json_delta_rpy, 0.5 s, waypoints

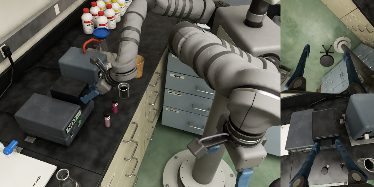R 663 -12 145, 60 -33 -73, -48 -88 0, 58. L 351 531 366, 0 0 -100, 0 -100 0, 124. Camera 579 767 890, -12 -70 -70, -99 17 1

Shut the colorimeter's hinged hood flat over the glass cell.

{"right": {"position": {"x": -39.7, "y": 22.1, "z": 64.1}, "grip": 1.00}, "left": {"position": {"x": 0.1, "y": -0.1, "z": 0.0}}}
